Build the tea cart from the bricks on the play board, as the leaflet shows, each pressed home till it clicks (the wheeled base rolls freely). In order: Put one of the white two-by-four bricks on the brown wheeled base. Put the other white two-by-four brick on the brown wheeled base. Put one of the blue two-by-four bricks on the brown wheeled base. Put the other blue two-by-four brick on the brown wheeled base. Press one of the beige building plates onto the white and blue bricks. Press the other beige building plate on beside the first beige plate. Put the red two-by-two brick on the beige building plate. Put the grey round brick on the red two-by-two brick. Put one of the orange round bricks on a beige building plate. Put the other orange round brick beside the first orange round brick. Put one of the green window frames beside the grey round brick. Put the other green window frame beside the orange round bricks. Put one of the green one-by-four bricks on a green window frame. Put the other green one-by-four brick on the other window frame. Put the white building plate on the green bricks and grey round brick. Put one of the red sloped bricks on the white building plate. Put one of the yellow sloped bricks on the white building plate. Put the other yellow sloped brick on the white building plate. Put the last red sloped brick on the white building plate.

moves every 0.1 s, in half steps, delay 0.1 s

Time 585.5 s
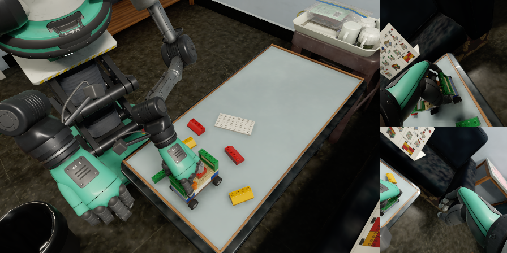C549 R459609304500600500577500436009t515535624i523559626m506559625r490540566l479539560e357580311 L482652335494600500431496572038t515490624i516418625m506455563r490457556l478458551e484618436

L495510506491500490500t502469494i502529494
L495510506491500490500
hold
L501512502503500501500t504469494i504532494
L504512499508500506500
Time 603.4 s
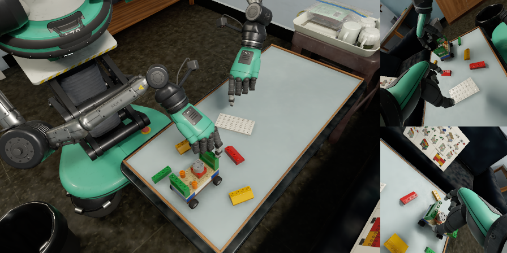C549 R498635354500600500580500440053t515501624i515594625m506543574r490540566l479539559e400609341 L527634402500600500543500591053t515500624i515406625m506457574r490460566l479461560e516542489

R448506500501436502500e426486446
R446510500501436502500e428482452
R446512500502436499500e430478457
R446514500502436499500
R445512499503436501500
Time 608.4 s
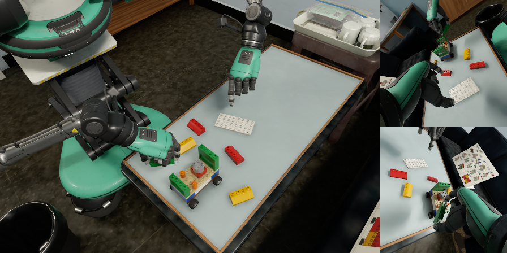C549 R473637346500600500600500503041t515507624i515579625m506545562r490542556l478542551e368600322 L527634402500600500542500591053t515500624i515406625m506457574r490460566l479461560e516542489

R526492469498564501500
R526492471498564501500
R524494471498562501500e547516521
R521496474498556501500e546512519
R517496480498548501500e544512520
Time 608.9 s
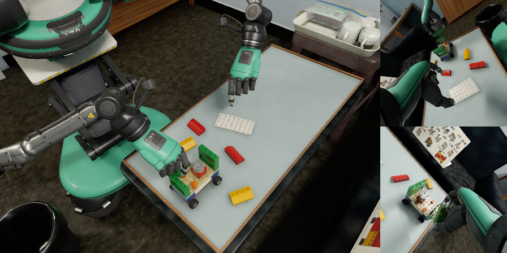C549 R480635338500600500585500448041t515507624i515579625m506545562r490542556l478542551e377606328 L527634402500600500543500591053t515500624i515406625m506457574r490460566l479461560e516542489

R513500488500536500500e535510516
R510504491500526500500
R506508494499516503500
R503508497499508503500
R501506497
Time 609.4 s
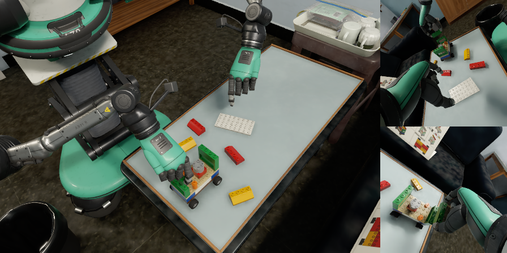C549 R483635334499600500568501427041t515507624i515579625m506545562r490542556l478542551e385608332 L527634402500600500543500591053t515500624i515406625m506457574r490460566l479461560e516542489

hold
hold
hold
R499512503499500498500
R499524503
R499524503
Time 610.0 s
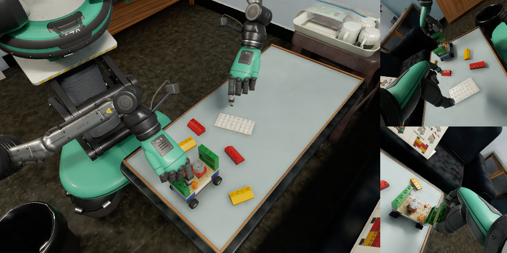C549 R483637334499600500568500427041t515507624i515579625m506545562r490542556l478542551e385608333 L527634402500600500542500591053t515500624i515406625m506457574r490460566l479461560e516542489

R497518503
R496514501
R498510501
R500506500
R500506500
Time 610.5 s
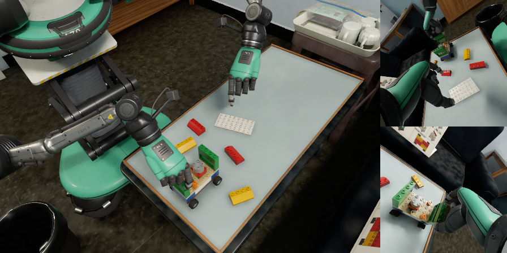C549 R482642335500600500568500427041t515507624i515579625m506545562r490542556l478542551e383610334 L527634402500600500542500591053t515500624i515406625m506457574r490460566l479461560e516542489

R499506498
R501506497
R503504497
R505504496
hold
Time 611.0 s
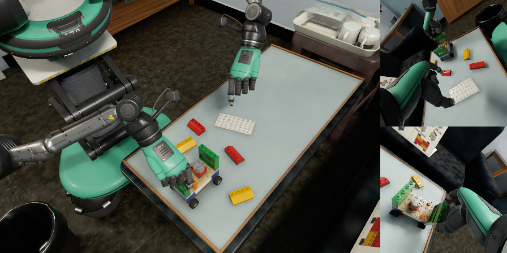C549 R483642334499600500568500427041t515506624i515579625m506545562r490542556l478542551e383610334 L527634402500600500542500591053t515500624i515406625m506457574r490460566l479461560e516542489

R498504501
hold
hold
hold
R501500502t502522498i501481497r500501500
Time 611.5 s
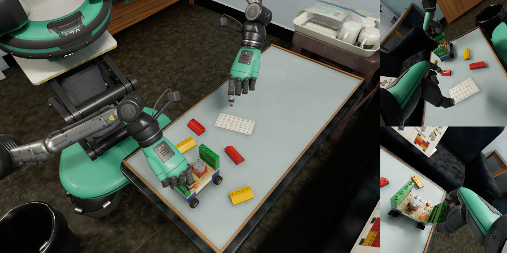C549 R483642334500600500568500427041t516506624i515579625m506545562r490542556l478542551e384610334 L527634402500600500542500591053t515500624i515406625m506457574r490460566l479461560e516542489

R501496502
R501496504494500506500
R504496505490500509500i503479496
R504500505492500507500
R501504502
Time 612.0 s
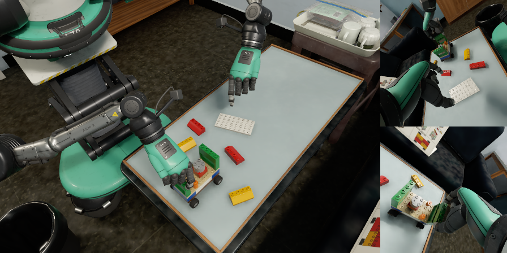C549 R483642335496600497568500427041t516506624i514579625m506545562r490543556l478542551e386609334 L527634402500600500542500591053t515500624i515406625m506457574r490460566l479461560e516542489

R500504500
R500506500t500522498i502480497
R499504498
R501504497
R503504495
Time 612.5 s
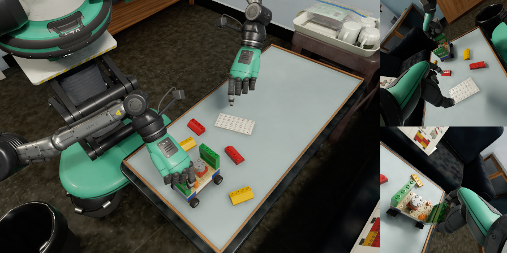C549 R483642335495600495568500427041t516506624i515579625m506545562r490543556l478542551e387609334 L527634402500600500543500591053t515500624i515406625m506457574r490460566l479461560e516542489

hold
R499504498
R498506501
hold
hold
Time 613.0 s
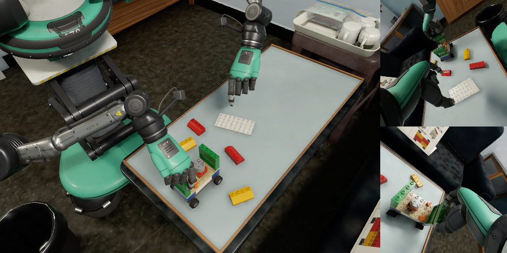C549 R484642335495600495568500427041t515506624i515579625m506545562r490543556l478542551e387609334 L527634402500600500542500591053t515500624i515406625m506457574r490460566l479461560e516542489

R498506501
R498502501
R498496501
R496494501502500499500
R494494502505500496500
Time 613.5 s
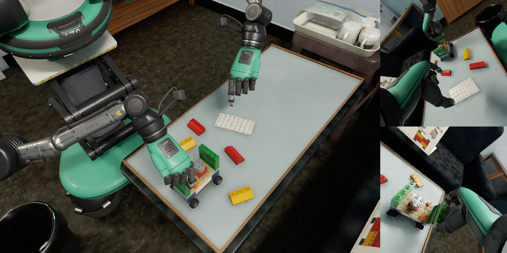C549 R484642335494600495568500427041t515506624i515579625m506545562r490543556l478542551e387609334 L527634402500600500542500591053t515500624i515406625m506457574r490460566l479461560e516542489

R495498504505498494500
R499502503
R500504500502500499500
R499506498
R499504498
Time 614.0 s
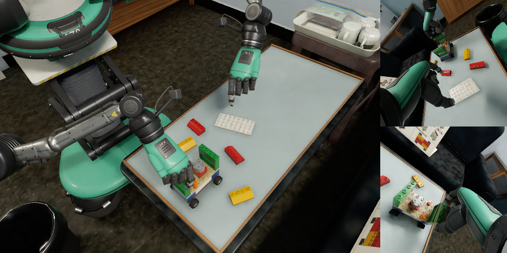C549 R483642335497600498568500427041t515506624i515579625m506545562r490543556l478542551e385610334 L527634402500600500543500591053t515500624i515406625m506457574r490460566l479461560e516542489

R499504498i502479496
R501504497
R503504497
hold
R499502503e499496496
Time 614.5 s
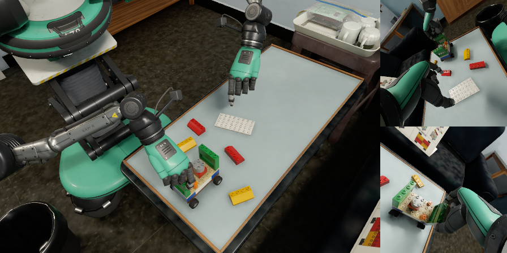C549 R483642335497600498568501427041t515506624i515579625m506545562r490543556l478542551e385610334 L527634402500600500542500591053t515500624i515406625m506457574r490460566l479461560e516542489

hold
Ri502480497
hold
hold
R498502501
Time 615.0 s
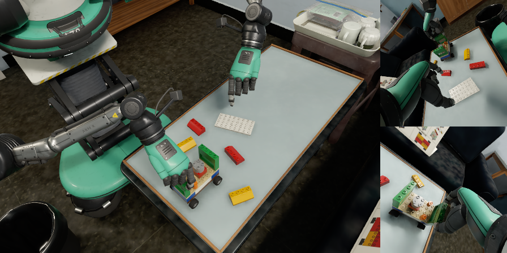C549 R483642335497600498568501427041t515507624i514579625m506545562r490543556l478542551e385609334 L527634402500600500542500591053t515500624i515406625m506457574r490460566l479461560e516542489

R498506501497500499500t503530496i504470493
R497510503496500495500t503533495i504468491
R497512503494500494500t503534495i505466491
R495512504491500492500
R497512503495500497500i504468492
